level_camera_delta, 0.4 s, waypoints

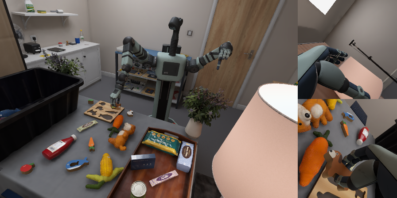R -181 629 944, 0 100 0, -50 0 -87, 21, tips 13 21 104, 21 54 106, 5 54 105, -9 36 47. L 407 220 815, -34 66 -67, 29 75 59, 81, tips 13 10 103, 18 -89 104, 3 -89 105, -11 -90 102. Base. Camera 758, 5 51 86, 100 -9 0

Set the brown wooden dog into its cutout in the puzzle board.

R336525528500496500485t502513497i499493498m500495498r500500500 L500500500500500500500
